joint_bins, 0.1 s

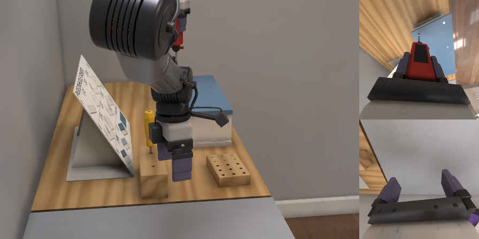R joints 11 62 -115 124 -12 -62 61, -20 -290 997, 0 0 -100, 72 -69 0, 94. L joints -54 52 -105 52 -80 -66 90, -468 543 1098, 0 1 -100, 100 -1 0, 42. Torso joints 772. Base. Camera 467 -1163 1477, -45 82 -36, 88 47 -1

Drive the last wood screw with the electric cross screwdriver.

128 128 128 128 128 128 128 255 129 128 128 127 128 129 128 87 128 128 128 128
